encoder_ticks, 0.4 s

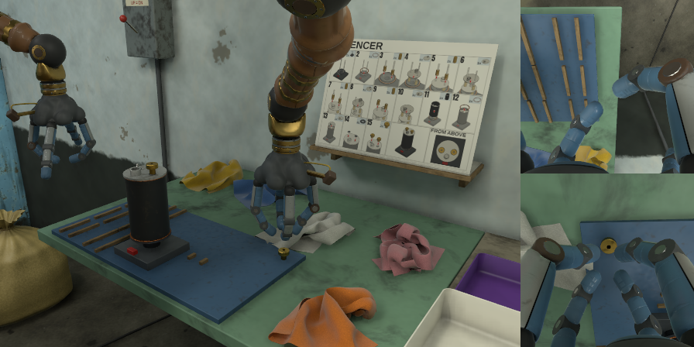R joints 41 68 -117 76 72 -60 -89, 688 -257 89, -1 0 -100, -69 72 1, 32, tips 0 -26 179, 26 0 179, 0 25 179, -25 0 179. L joints 65 77 -126 113 61 -63 15, 513 324 171, 0 0 -100, -70 71 0, 24, tips 0 22 163, 146 0 157, 0 -22 163, -146 0 158. Torso joints 621. Base. Camera -64 -776 540, 74 58 -33, 61 -79 0
2517,2816,719,2915,2870,1361,1038,32,0,-26,179,26,0,179,0,25,179,-25,0,179,2786,2929,609,3338,2742,1329,2213,24,0,22,163,146,0,157,0,-22,163,-146,0,158,621,0,0,2048

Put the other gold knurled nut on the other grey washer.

2517,2812,717,2910,2861,1369,1033,32,0,-26,179,26,0,178,0,26,178,-26,0,178,2786,2929,609,3338,2742,1329,2213,24,0,22,163,145,0,158,0,-22,163,-145,0,158,621,0,0,2048
